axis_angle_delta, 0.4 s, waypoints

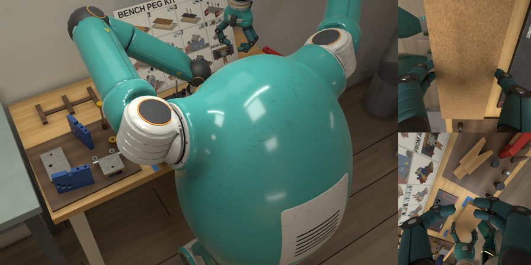R 384 -227 201, 0 0 -100, -86 -52 0, 29, tips 0 -24 130, 12 22 130, -12 23 130. L 271 -11 37, 2 1 -100, 100 -2 2, 110, tips 0 65 146, 12 -62 147, -12 -62 146. Base. Camera -391 417 934, 54 -37 -75, -53 -85 3

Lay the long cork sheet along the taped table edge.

right position: 0.0 0.0 -0.1; rotation: -0.06 0.08 -1.00 0.5; thumb: 0.0 -0.1 0.0; index: 0.0 0.0 0.0; middle: 0.0 0.0 0.0
left position: -0.1 -0.1 -0.4; rotation: -1.00 0.02 -0.02 0.3; gripper: 9.5; thumb: 0.0 -1.5 0.2; index: 0.0 1.1 0.1; middle: 0.0 1.1 0.1
base: -0.1 0.0 0.0
